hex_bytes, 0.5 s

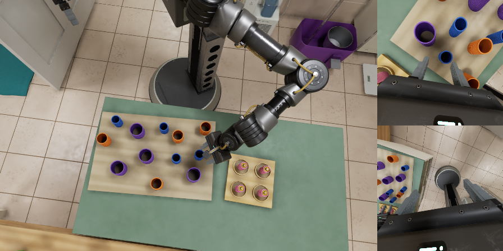R -364 673 591, 0 100 0, -41 0 91, 110. L 100 995 171, -37 92 -13, -35 0 94, 54. Camera 1101, 3 96 28, 100 -3 0

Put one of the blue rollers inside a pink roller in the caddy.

8008008008008008000008B38A98D674D7EE9D182D
